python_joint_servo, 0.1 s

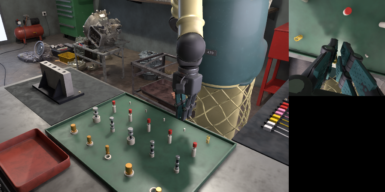R joints 145 -14 24 103 -5 -39 40, 675 83 87, 0 0 -100, -16 -99 0, 9. Torso joints 582. Camera 1323 344 522, -74 -48 -48, -55 84 0
arm.servo_j([2.524, -0.239, 0.412, 1.803, -0.089, -0.689, 0.703])
arm.gripper.move(0.009)
torso.move(0.582)

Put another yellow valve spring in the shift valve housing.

arm.servo_j([2.526, -0.218, 0.397, 1.817, -0.098, -0.684, 0.687])
arm.gripper.move(0.007)
